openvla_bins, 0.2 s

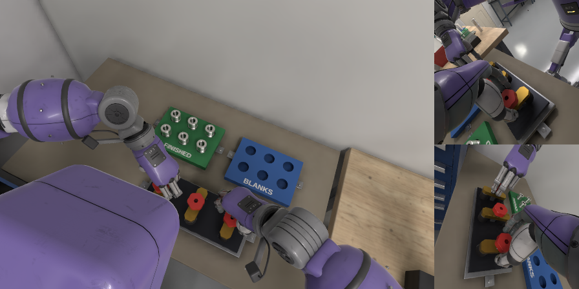R 37 172 602, -6 49 87, -61 -71 35, 52, tips 15 13 125, 24 80 126, 6 80 126, -10 41 66. L -137 97 632, -7 48 88, -71 -64 29, 51, tips 15 -14 125, 24 -80 126, 6 -80 126, -10 -40 66. Camera 709, 7 -48 -87

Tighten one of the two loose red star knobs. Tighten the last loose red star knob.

127 127 128 134 91 63 139 128 128 128 128 128 128 128 128 128 128 128 128 127 127 128 132 92 62 137 128 128 128 128 128 128 128 128 128 128 128 128
